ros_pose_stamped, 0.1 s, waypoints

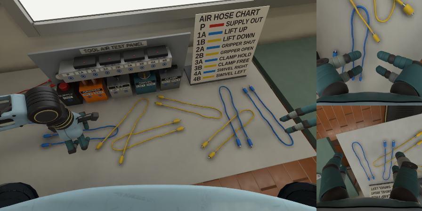R 302 -450 191, 0 0 -100, 0 100 0, 112, tips 19 -66 131, 19 66 131, -19 66 131, -19 -66 131. L 304 266 82, 0 0 -100, -96 -29 0, 28, tips 19 22 109, 19 -22 109, -19 -22 109, -19 22 109. Base. Head 0 60. Camera 119 -1 615, 51 0 -86, 0 -100 0
right_pose: {position: {x: 0.3023, y: -0.4501, z: 0.1909}, orientation: {x: 0.001, y: -1.000, z: 0.001, w: 0.001}}
right_gripper: {position: 0.1117}
right_thumb: {thumb_x: 0.0186, thumb_y: -0.0660, thumb_z: 0.1311}
right_index: {index_x: 0.0186, index_y: 0.0660, index_z: 0.1311}
right_middle: {middle_x: -0.0186, middle_y: 0.0659, middle_z: 0.1311}
right_ring: {ring_x: -0.0186, ring_y: -0.0659, ring_z: 0.1311}
left_pose: {position: {x: 0.3042, y: 0.2658, z: 0.0818}, orientation: {x: 0.803, y: -0.597, z: 0.003, w: 0.001}}
left_gripper: {position: 0.0281}
left_thumb: {thumb_x: 0.0186, thumb_y: 0.0220, thumb_z: 0.1089}
left_index: {index_x: 0.0186, index_y: -0.0223, index_z: 0.1094}
left_middle: {middle_x: -0.0186, middle_y: -0.0223, middle_z: 0.1094}
left_ring: {ring_x: -0.0186, ring_y: 0.0223, ring_z: 0.1093}
base: {forward: 0.0000, left: 0.0000, turn_left: 0.000}
head: {pan: -0.002, tilt: 1.040}

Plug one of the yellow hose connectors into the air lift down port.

right_pose: {position: {x: 0.3024, y: -0.4498, z: 0.1911}, orientation: {x: 0.001, y: -1.000, z: 0.000, w: -0.001}}
right_thumb: {thumb_x: 0.0186, thumb_y: -0.0658, thumb_z: 0.1312}
right_index: {index_x: 0.0186, index_y: 0.0657, index_z: 0.1312}
right_middle: {middle_x: -0.0186, middle_y: 0.0657, middle_z: 0.1312}
right_ring: {ring_x: -0.0186, ring_y: -0.0657, ring_z: 0.1312}
left_pose: {position: {x: 0.3039, y: 0.2346, z: 0.0594}, orientation: {x: 0.898, y: -0.440, z: 0.008, w: 0.004}}
left_gripper: {position: 0.0279}
left_thumb: {thumb_x: 0.0186, thumb_y: 0.0222, thumb_z: 0.1091}
left_index: {index_x: 0.0186, index_y: -0.0220, index_z: 0.1092}
left_middle: {middle_x: -0.0186, middle_y: -0.0220, middle_z: 0.1092}
left_ring: {ring_x: -0.0186, ring_y: 0.0218, ring_z: 0.1092}
base: {forward: 0.0010, left: -0.0004, turn_left: -0.001}
head: {pan: -0.005, tilt: 1.035}
